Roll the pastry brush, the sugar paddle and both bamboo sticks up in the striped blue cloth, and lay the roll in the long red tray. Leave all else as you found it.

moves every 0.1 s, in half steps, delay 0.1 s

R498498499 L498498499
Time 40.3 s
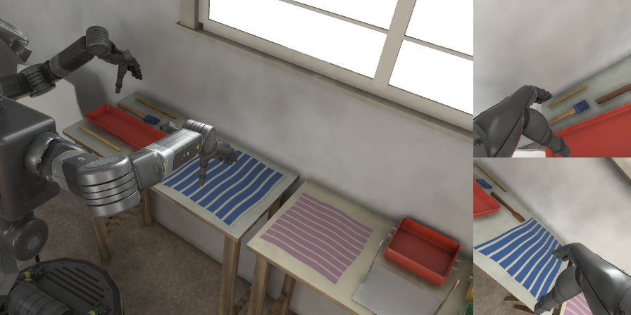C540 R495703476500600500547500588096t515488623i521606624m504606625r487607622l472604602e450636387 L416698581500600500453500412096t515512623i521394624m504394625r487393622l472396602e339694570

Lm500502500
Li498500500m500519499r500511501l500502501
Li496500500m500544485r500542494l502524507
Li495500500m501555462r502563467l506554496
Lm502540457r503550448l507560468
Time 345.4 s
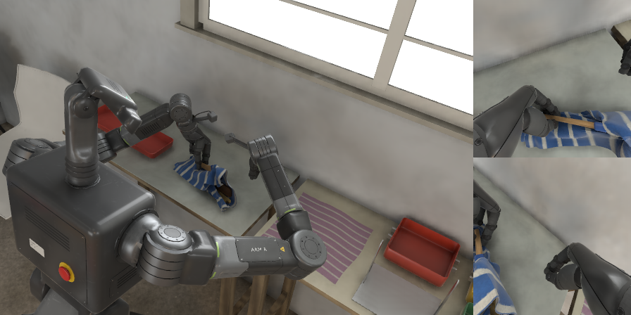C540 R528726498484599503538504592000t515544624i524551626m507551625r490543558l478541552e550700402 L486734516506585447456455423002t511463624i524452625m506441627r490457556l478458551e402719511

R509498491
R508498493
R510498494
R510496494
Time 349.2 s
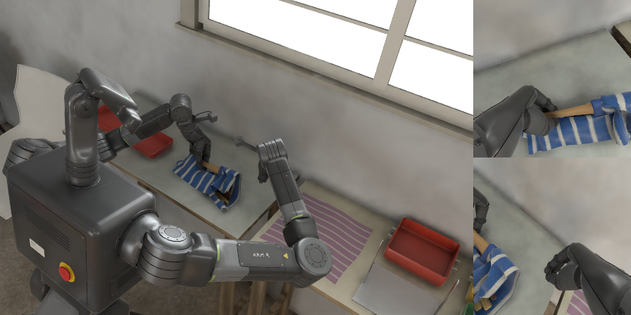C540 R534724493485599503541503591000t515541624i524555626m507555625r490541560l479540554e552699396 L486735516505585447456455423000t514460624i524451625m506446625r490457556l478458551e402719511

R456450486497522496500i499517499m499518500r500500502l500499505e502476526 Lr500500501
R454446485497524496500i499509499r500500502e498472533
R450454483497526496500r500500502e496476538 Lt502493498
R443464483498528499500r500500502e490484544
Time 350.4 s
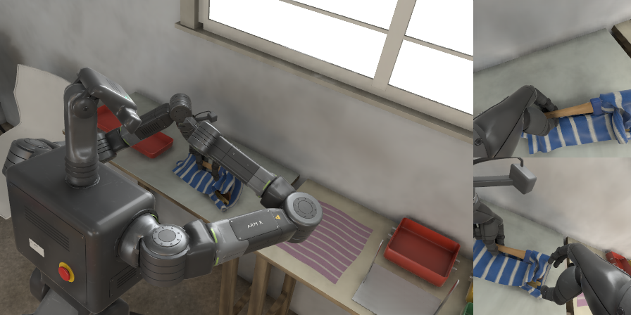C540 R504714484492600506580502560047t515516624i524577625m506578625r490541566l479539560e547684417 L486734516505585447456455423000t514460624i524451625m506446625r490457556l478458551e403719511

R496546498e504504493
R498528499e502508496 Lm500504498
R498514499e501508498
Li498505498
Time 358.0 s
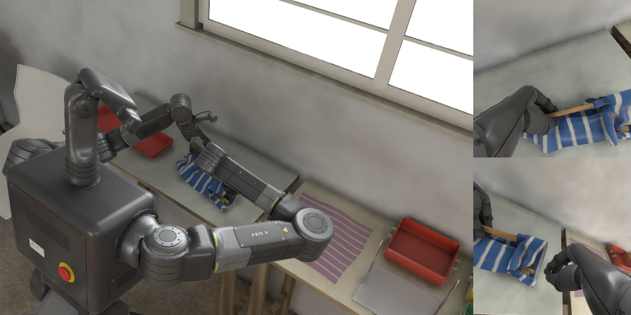C540 R510722474492600506580503560000t515543623i523550625m506549625r490543556l478542551e552685404 L486734516505585447456455423000t514460624i524451625m506447625r490457556l478458551e402719511

hold
hold
hold
hold
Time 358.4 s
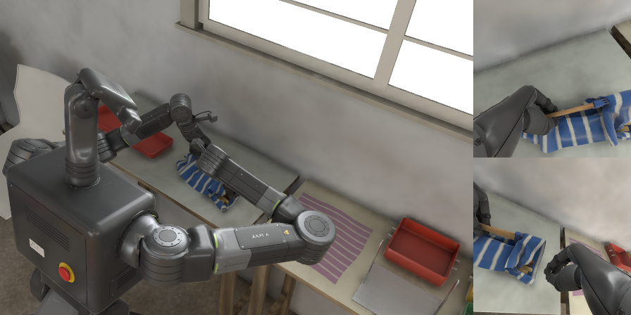C540 R511722473492599506580503560000t515543623i523550625m506549625r490543556l478542551e553685403 L486734516505585447456455423000t514460624i524451625m506447625r490457556l478458551e402719511

hold
hold
hold
hold
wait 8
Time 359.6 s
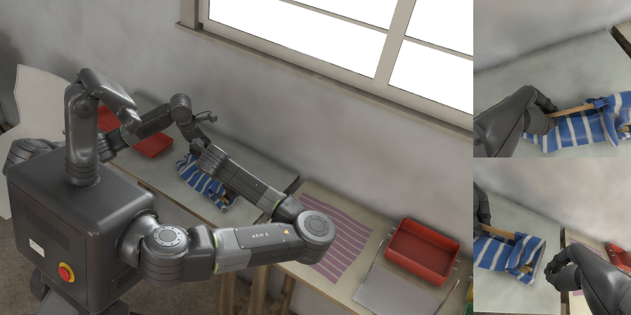C540 R511722473492600506580503560000t515543623i523550625m506549625r490543556l478542551e553685403 L486734516505585447456455423000t514460624i524451625m506447625r490457556l478458551e402719511

hold
hold
hold
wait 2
R498488504502498501500
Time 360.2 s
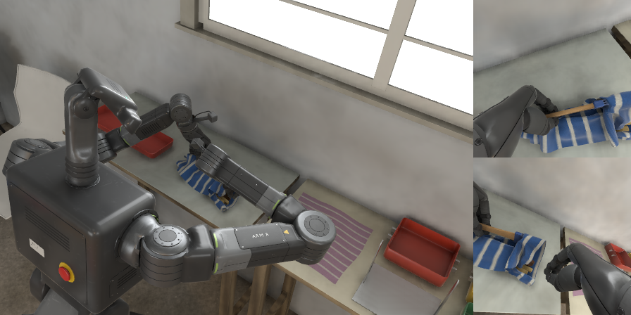C540 R511722473492600506580503560000t515543623i523550625m506549625r490543556l478542551e553685403 L486734516505585447456455423000t514460624i524451625m506447625r490457556l478458551e402719511

R494478511501496503500t501504498i499500500m500501499r500500502l500499501
R492464523503492504500t500488501i501514502m501515501r500499504l500499503
R489454533504490505500t500475501i501526501m500524501r500498508l501498506e497476514
R488448539505488507500t500475501i501522500r500499505e496474516
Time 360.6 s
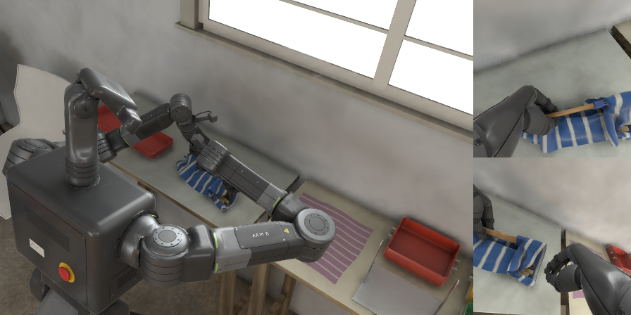C540 R510719475490599506578504563000t515542623i523553626m506553625r490542558l478541552e553683404 L486734516505585447456455423000t514460624i524451625m506447625r490457556l478458551e402719511

R486448543505486507500i500514499m500514500l500499503
R484464551505486507500r500500502l500500502
R487482559505486507500
R483502566505486507500r500500502l500500502
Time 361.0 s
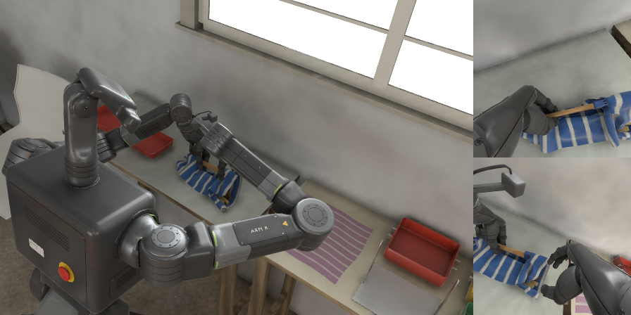C540 R507710484485599508572505570044t515518624i524576626m506576626r490541563l478540557e551679408 L486735516505585447456455423000t514460624i524451625m506447625r490457556l478458551e402719511

R484512569506488506500r500500502
R483516566504488505500
R485516558504490505500r500499501
R486512543504492505500
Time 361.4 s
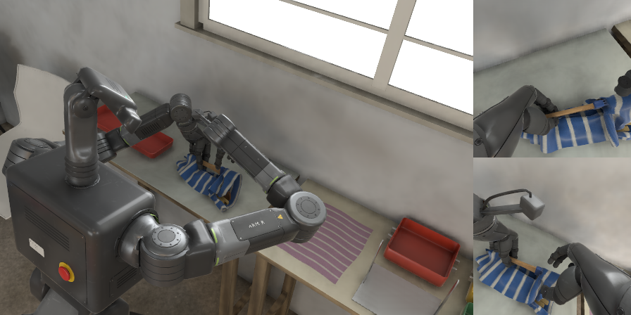C540 R504712497480598509565506576045t515517624i524577626m506577626r490541566l478540559e548682415 L486735516505585447456455423000t514460624i524451625m506447625r490457556l478458551e402719511

R491506529504494502500
R497502514
hold
hold
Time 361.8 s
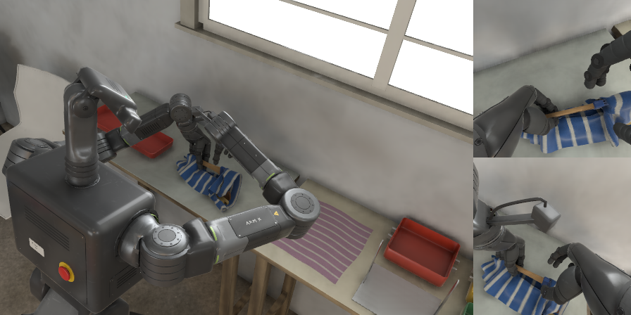C540 R502714504478597510561506579045t515517624i524577626m506577626r490540566l478540559e546683419 L486734516505585447456455423000t514460624i524451625m506447625r490457556l478458551e402718511

hold
hold
hold
hold
hold
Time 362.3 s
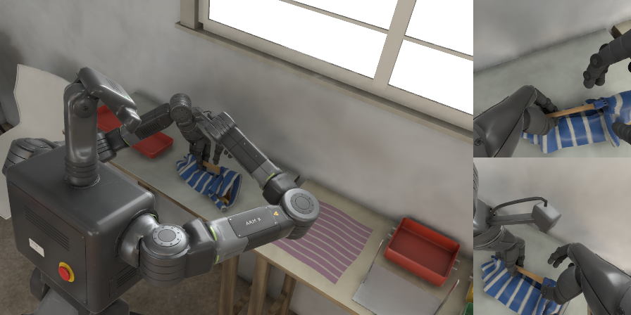C540 R503714504478597510561506579045t515517624i524577626m506577626r490540566l478540559e546684419 L486734516505585447456455423000t514460624i524451625m506447625r490457556l478458551e402719511

hold
hold
hold
hold
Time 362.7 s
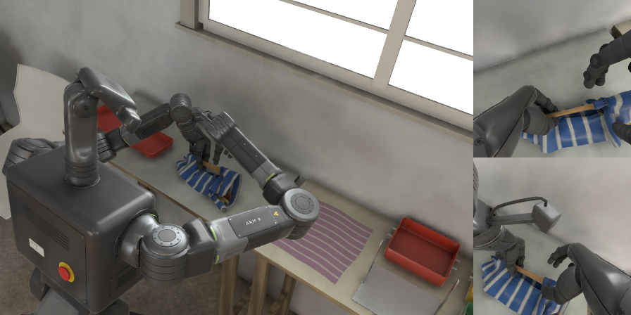C540 R503714504478597510561506579045t515517624i524577626m506577626r490540566l478540559e546684419 L486734516505585447456455423000t514460624i524451625m506447625r490457556l478458551e402719511

R496506498
R496514500
R490530502e499512502
R487540502e496516503
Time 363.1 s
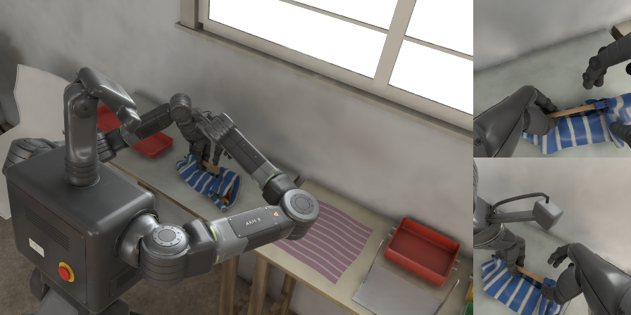C540 R502715504478597510561506579045t515517624i524577626m506577626r490540566l478540559e546685419 L486734516505585447456455423000t514460624i524451625m506447625r490457556l478458551e402719511

R486546504501500503500e496522503
R487544502
R490536502
R493524501
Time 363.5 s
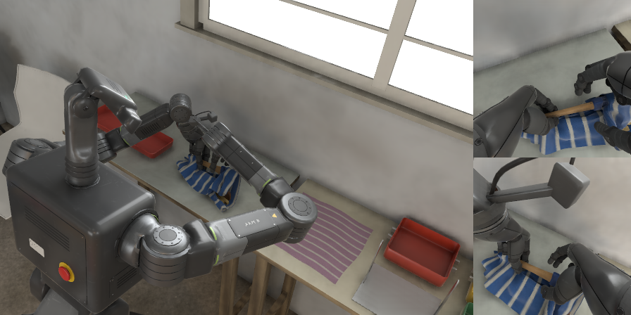C540 R500724505476597510561507579045t515517624i524577626m506577626r490540566l478540559e545688419 L486735516505585447456455423000t514460624i524451625m506447625r490457556l478458551e402719511

hold
hold
R499498497
Lt501492497
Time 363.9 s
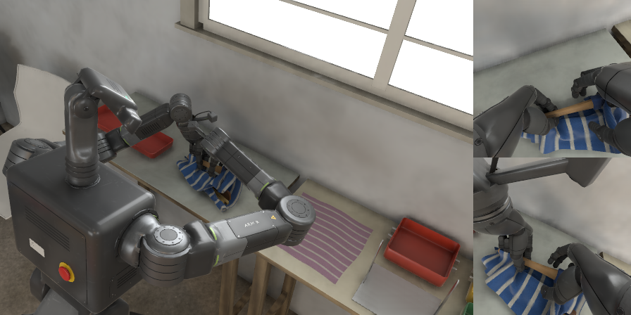C540 R499728506476597510561507579045t515517624i524577626m506577626r490540566l478540559e545690420 L486734516505585447456455423000t515460624i524451625m506447625r490457556l478458551e402719511

hold
hold
hold
hold
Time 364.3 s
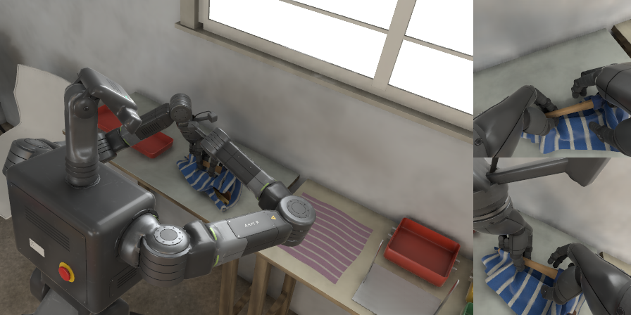C540 R499728505476597510561507579045t515517624i524577626m506577626r490540566l478540559e545690419 L486735516505585447456455423000t515460624i524451625m506447625r490457556l478458551e402719511

hold
Rt500502500i500497500m500497500
Rt500505500i500494500m500494500
hold
Rt500504500i500494500m500494500
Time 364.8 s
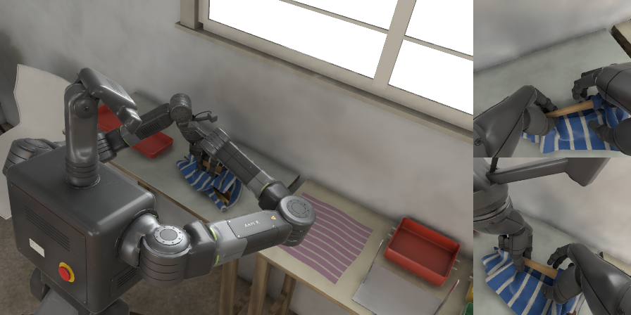C540 R499728505476597510561507579038t515520624i524572626m506573626r490540566l478540559e545690419 L486735516505585447456455423000t515460624i524451625m506447625r490457556l478458551e403719511

Rt500504500i500494500m500494500
Ri499494500m500494500
Rt500504500i499494500m500494500
Rt500504500i500494500m500494500
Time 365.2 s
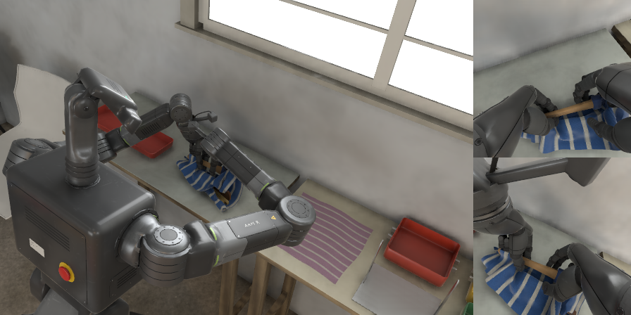C540 R499728505476597510561507579027t515524624i524565626m506565626r490540566l478540559e545690419 L486735516505585447456455423000t515460624i524451625m506447625r490457556l478458551e402719511

Rt500504500i500494499m500494499
Rt500504500i500499499m500494499
Rt500504500m500495500
Rt500505500i500501500m500496500
